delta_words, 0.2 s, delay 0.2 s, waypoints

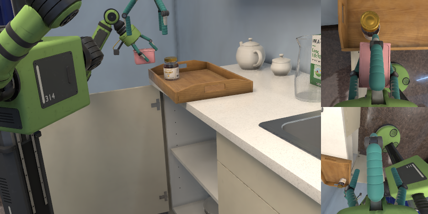R -29 97 900, 0 100 0, -44 0 -90, 102. L -71 255 1521, 62 78 12, 55 -32 -77, 67. Camera 775, -2 31 95, 100 8 0

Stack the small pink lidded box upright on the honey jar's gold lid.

R right 0 tipaway 0 open 1 L right 55 up 31 away 17 tipaway 1 ccw 3 close 15
